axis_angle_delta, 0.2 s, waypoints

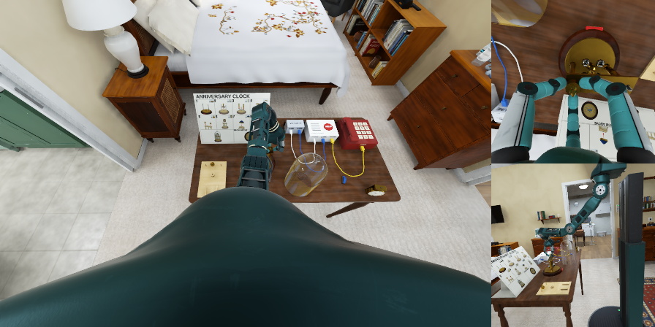R 556 -158 156, 0 1 -100, 34 94 1, 25, tips 0 -21 152, 18 10 152, -17 10 151. Base. Head -3 62. Camera 94 -3 877, 46 -2 -89, -5 -100 0

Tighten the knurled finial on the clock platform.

position: -0.1 0.0 -0.1; rotation: 0.00 0.00 1.00 27.5; gripper: 2.8; thumb: 0.0 -0.1 0.0; index: 0.2 0.1 0.0; middle: -0.1 0.0 0.0
base: 0.0 0.0 0.0
